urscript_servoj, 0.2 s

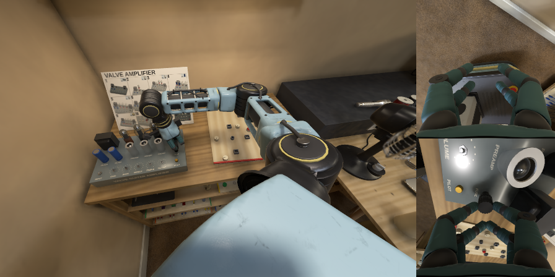R joints 72 49 -77 104 75 -103 74, 454 -239 925, -7 -19 -98, 94 -35 0, 21, tips 19 -19 131, 19 18 131, -19 7 127, -19 -5 127. L joints -1 30 -87 42 -152 13 50, 51 316 418, -10 0 -99, 98 -17 -10, 40, tips 19 28 131, 19 -28 131, -19 -28 131, -19 27 131. Torso joints 702. Base. Head -47 50. Camera 105 -56 1398, 44 -47 -77, -73 -68 0
servoj([1.2610, 0.8531, -1.3445, 1.8108, 1.3116, -1.8046, 1.2842]) # right
rq_move(207) # right
set_thumb([0.019, -0.019, 0.131]) # right
set_index([0.019, 0.018, 0.131]) # right
set_middle([-0.019, 0.007, 0.127]) # right
set_ring([-0.019, -0.005, 0.127]) # right
servoj([-0.0158, 0.5281, -1.5190, 0.7322, -2.6534, 0.2354, 0.8756]) # left
rq_move(163) # left
set_thumb([0.019, 0.028, 0.131]) # left
set_index([0.019, -0.028, 0.131]) # left
set_middle([-0.019, -0.028, 0.131]) # left
set_ring([-0.019, 0.027, 0.131]) # left
set_torso([0.702])
set_base([0.000, 0.000, 0.0000])
set_head([-0.8216, 0.8743])

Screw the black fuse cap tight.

servoj([1.2255, 0.8410, -1.2861, 1.7414, 1.4150, -1.8256, 1.9046]) # right
rq_move(242) # right
set_thumb([0.019, -0.002, 0.125]) # right
set_index([0.019, -0.007, 0.120]) # right
set_middle([-0.019, -0.005, 0.121]) # right
set_ring([-0.019, 0.007, 0.120]) # right
servoj([-0.0161, 0.5263, -1.5192, 0.7287, -2.6531, 0.2336, 0.8753]) # left
rq_move(164) # left
set_index([0.019, -0.028, 0.132]) # left
set_middle([-0.019, -0.028, 0.132]) # left
set_ring([-0.019, 0.028, 0.132]) # left
set_base([0.000, 0.000, -0.0003])
